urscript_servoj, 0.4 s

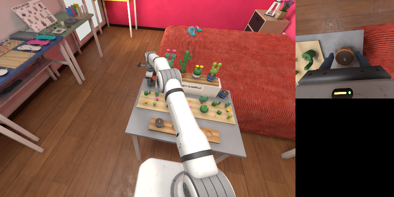R joints -21 74 38 0 67 114, 763 267 35, 0 0 -100, 100 -5 0, 72. Torso joints 505. Base. Camera 0 162 752, 63 10 -77, 16 -99 0
servoj([-0.3643, 1.2985, 0.6679, -0.0021, 1.1752, 1.9827])
rq_move(89)
set_torso([0.505])
set_base([0.000, 0.000, 0.0000])

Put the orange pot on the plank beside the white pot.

servoj([-0.3642, 1.2998, 0.6656, -0.0020, 1.1760, 1.9826])
rq_move(107)
set_base([0.000, 0.000, -0.0001])
